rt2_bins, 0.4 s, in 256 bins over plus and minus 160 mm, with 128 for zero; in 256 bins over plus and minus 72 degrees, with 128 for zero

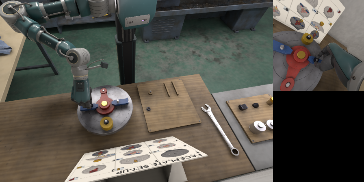R 431 -313 108, 0 1 -100, 96 -27 0, 5, tips 15 32 124, 16 60 126, 7 45 63, -11 43 56, -22 42 50. Base. Camera 840 -230 734, -55 19 -82, 30 95 2

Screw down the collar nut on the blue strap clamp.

0 129 128 128 128 128 46 255 128 128 128 128 128 128 128 128 128 128 128 128 128 128 128 128 128 128
